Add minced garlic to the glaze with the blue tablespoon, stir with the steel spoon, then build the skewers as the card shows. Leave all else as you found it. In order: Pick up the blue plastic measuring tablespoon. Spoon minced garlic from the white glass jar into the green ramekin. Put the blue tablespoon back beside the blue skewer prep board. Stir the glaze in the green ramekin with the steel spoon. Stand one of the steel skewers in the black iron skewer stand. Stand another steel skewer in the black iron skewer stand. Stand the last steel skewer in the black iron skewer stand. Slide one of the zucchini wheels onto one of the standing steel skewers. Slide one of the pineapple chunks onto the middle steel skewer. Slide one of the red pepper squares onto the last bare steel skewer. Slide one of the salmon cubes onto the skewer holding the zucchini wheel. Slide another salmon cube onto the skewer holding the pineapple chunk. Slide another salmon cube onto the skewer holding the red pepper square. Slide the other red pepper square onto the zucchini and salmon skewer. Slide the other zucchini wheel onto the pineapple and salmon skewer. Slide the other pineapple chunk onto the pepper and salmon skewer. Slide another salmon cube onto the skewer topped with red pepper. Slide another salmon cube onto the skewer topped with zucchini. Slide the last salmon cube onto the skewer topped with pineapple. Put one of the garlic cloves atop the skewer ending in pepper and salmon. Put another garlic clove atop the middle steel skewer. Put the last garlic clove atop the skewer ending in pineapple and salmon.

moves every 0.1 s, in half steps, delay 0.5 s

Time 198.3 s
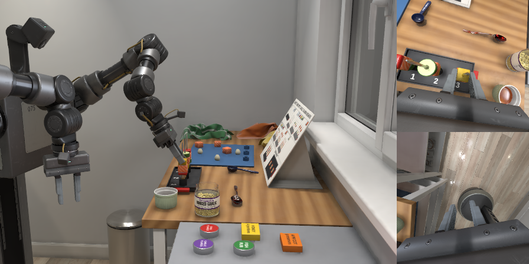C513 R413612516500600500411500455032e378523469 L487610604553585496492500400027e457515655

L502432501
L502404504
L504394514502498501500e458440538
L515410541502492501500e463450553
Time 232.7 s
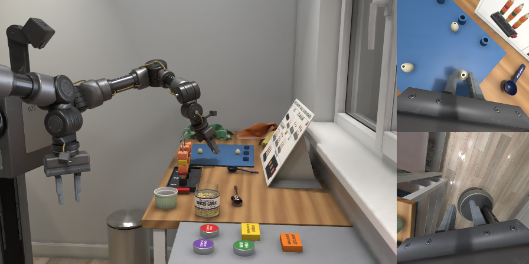C513 R413612516500600500411500455032e378523470 L519618681549585521540500408023e455537714

L448430428500526500500e475432474
L447434427500528500500e472432471
L445442425500528500500e476444469
L450466429500524503500
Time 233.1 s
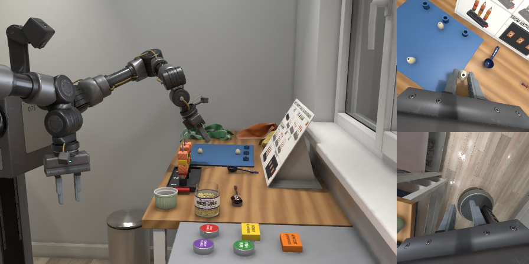C513 R413612516500600500411500455032e378523470 L508603667552585511522500402023e451524711

L459490443500518503500
L477502465499510502500
hold
hold
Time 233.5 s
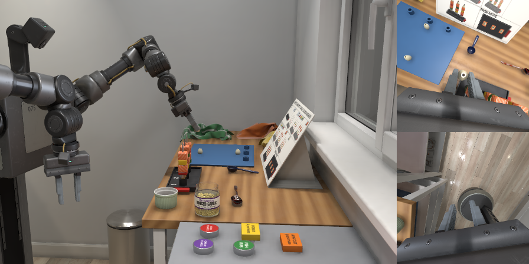C513 R413612516500600500411500455032e378523469 L497589652553584502503500400023e446511705

L499500502
L500502500
L500512500
L500522500
